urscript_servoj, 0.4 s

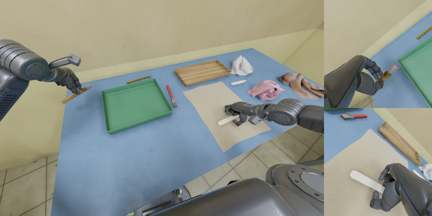R joints 58 114 -81 126 71 -23 21, 318 -464 5, 0 0 -100, 100 9 0, 19, tips 17 23 107, 17 71 108, 6 44 74, -10 41 66, -21 39 60. L joints 74 43 -50 104 48 -94 50, 567 227 134, -1 -1 -100, -99 -11 1, 9, tips 15 -34 124, 23 -60 125, 6 -58 125, -10 -43 56, -22 -41 51. Torso joints 211. Base. Camera 129 -23 488, 57 -19 -80, -27 -96 3
servoj([1.0076, 1.9829, -1.4182, 2.1906, 1.2457, -0.3942, 0.3661]) # right
rq_move(204) # right
set_thumb([0.017, 0.023, 0.107]) # right
set_index([0.017, 0.071, 0.108]) # right
set_middle([0.006, 0.044, 0.074]) # right
set_ring([-0.010, 0.041, 0.066]) # right
set_little([-0.021, 0.039, 0.060]) # right
servoj([1.2953, 0.7540, -0.8748, 1.8165, 0.8339, -1.6470, 0.8810]) # left
rq_move(230) # left
set_thumb([0.015, -0.034, 0.124]) # left
set_index([0.023, -0.060, 0.125]) # left
set_middle([0.006, -0.058, 0.125]) # left
set_ring([-0.010, -0.043, 0.056]) # left
set_little([-0.022, -0.041, 0.051]) # left
set_torso([0.211])
set_base([0.000, 0.000, 0.0000])

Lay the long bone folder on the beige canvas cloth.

servoj([1.0012, 2.0501, -1.2890, 2.2177, 1.4543, -0.4728, 0.2320]) # right
set_index([0.017, 0.070, 0.108]) # right
set_ring([-0.010, 0.040, 0.067]) # right
servoj([1.2966, 0.7538, -0.8745, 1.8167, 0.8343, -1.6482, 0.8809]) # left
rq_move(255) # left
set_thumb([0.017, -0.050, 0.118]) # left
set_index([0.021, -0.048, 0.121]) # left
set_middle([0.006, -0.052, 0.121]) # left
set_little([-0.021, -0.041, 0.051]) # left
set_base([0.000, 0.000, -0.0002])
